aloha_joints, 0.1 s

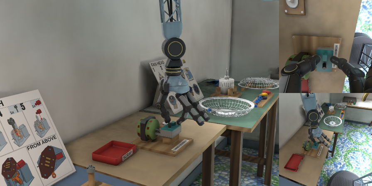R joints 23 70 -5 112 -62 -5 -144, 509 -237 103, 0 0 -100, -100 -1 0, 26, tips 0 -26 175, 30 125 157, 0 23 178, -30 125 157. Torso joints 871. Camera -22 808 480, 54 -81 -23, -84 -55 -2
[0.407, 1.223, -0.079, 1.961, -1.076, -0.081, -2.513, 0.17, 0.000, -0.026, 0.175, 0.030, 0.125, 0.157, 0.000, 0.023, 0.178, -0.030, 0.125, 0.157, 0.871]

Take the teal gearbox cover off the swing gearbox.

[0.405, 1.227, -0.081, 1.958, -1.076, -0.084, -2.512, 0.18, 0.000, -0.027, 0.176, 0.030, 0.125, 0.157, 0.000, 0.024, 0.178, -0.030, 0.125, 0.157, 0.871]
